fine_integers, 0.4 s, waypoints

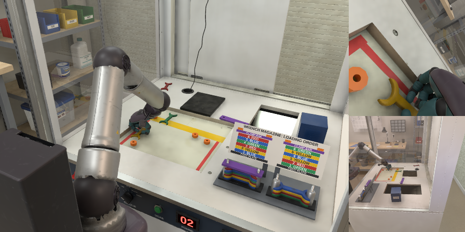R 597 225 -22, 26 4 -97, -3 100 3, 4, tips 17 33 106, 18 59 107, 7 44 74, -10 40 66, -22 39 59. Base. Camera -337 -417 693, 78 40 -49, 46 -89 1
59696,22544,-2230,-392,28800,543,357,1704,3262,10591,1840,5855,10714,663,4382,7431,-974,4046,6563,-2151,3935,5911,0,0,0

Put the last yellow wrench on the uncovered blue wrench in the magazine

59613,22572,444,-399,28804,530,0,1811,3770,10402,1945,5310,10526,668,4391,6878,-970,4043,6059,-2036,3936,5574,4,0,0
